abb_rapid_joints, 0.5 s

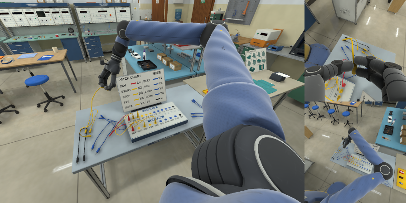R joints 113 60 -108 99 -62 36 141, 782 -313 349, 3 58 -82, 100 -3 1, 2, tips 0 -15 160, 15 6 160, -15 12 162. Torso joints 729. Base. Head -44 38. Camera 118 -69 757, 56 -55 -62, -70 -71 0
MoveAbsJ [112.8,59.5,-108.3,98.8,-62.4,36.3,140.7], vmax, fine, tool0;
g_MoveTo 1.5;
Set_thumb [0.0,-15.1,159.5];
Set_index [15.2,6.0,160.4];
Set_middle [-15.2,11.8,161.8];
Set_torso [729.5];
Set_base [0.0,0.0,0.0];
Set_head [-44.5,38.1];

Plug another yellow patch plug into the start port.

MoveAbsJ [100.2,78.3,-103.2,112.5,-39.6,26.3,156.5], vmax, fine, tool0;
g_MoveTo 0.3;
Set_thumb [0.0,0.3,149.8];
Set_index [15.2,-5.0,153.3];
Set_middle [-15.2,-2.7,153.5];
